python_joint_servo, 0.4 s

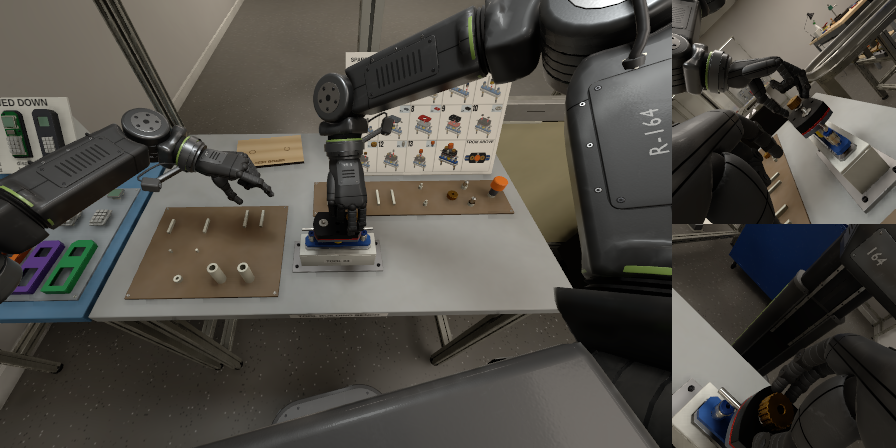R joints 119 22 -135 93 151 -80 -132, 419 -116 137, 0 1 -100, -99 12 0, 33, tips 13 16 104, 20 62 105, 5 62 106, -8 34 55, -18 33 50. L joints 78 34 -85 71 144 -74 -87, 518 62 133, -15 -40 -90, 32 84 -43, 46, tips 12 1 103, 13 -79 103, 5 -36 62, -8 -33 55, -18 -32 50. Torso joints 739. Base. Head -13 53. Camera 126 -16 534, 58 -14 -80, -23 -97 0
right.servo_j([2.075, 0.376, -2.363, 1.630, 2.637, -1.404, -2.310])
right.gripper.move(0.033)
right.move_thumb(0.013, 0.016, 0.104)
right.move_index(0.020, 0.062, 0.105)
right.move_middle(0.005, 0.062, 0.106)
right.move_ring(-0.008, 0.034, 0.055)
right.move_little(-0.018, 0.033, 0.050)
left.servo_j([1.369, 0.601, -1.487, 1.245, 2.514, -1.283, -1.516])
left.gripper.move(0.046)
left.move_thumb(0.012, 0.001, 0.103)
left.move_index(0.013, -0.079, 0.103)
left.move_middle(0.005, -0.036, 0.062)
left.move_ring(-0.008, -0.033, 0.055)
left.move_little(-0.018, -0.032, 0.050)
torso.move(0.739)
base.move(0.000, 0.000, 0.000)
head.move(-0.228, 0.931)

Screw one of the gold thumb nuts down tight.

right.servo_j([2.076, 0.374, -2.365, 1.630, 2.637, -1.404, -2.308])
right.gripper.move(0.025)
right.move_thumb(0.012, 0.021, 0.104)
right.move_index(0.020, 0.058, 0.105)
right.move_middle(0.006, 0.056, 0.105)
left.move_thumb(0.012, 0.001, 0.102)
left.move_ring(-0.008, -0.033, 0.054)
head.move(-0.227, 0.930)
